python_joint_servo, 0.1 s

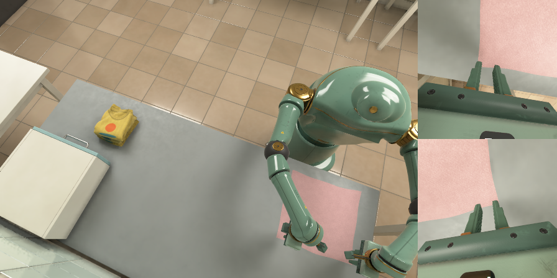R joints 124 8 -81 46 -137 129 81, 719 -108 63, 1 1 -100, 100 0 1, 22. L joints 117 14 -68 55 133 -141 3, 709 141 59, 1 0 -100, -100 1 -1, 23. Torso joints 77. Base. Camera 850 -365 1060, -35 -17 -92, -38 92 -2
right.servo_j([2.157, 0.147, -1.407, 0.796, -2.398, 2.254, 1.418])
right.gripper.move(0.022)
left.servo_j([2.046, 0.245, -1.186, 0.954, 2.326, -2.467, 0.054])
left.gripper.move(0.023)
torso.move(0.077)
base.move(0.000, 0.000, 0.000)

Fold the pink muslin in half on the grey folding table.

right.servo_j([2.133, 0.117, -1.410, 0.735, -2.397, 2.226, 1.403])
left.servo_j([2.017, 0.230, -1.172, 0.926, 2.278, -2.445, 0.018])
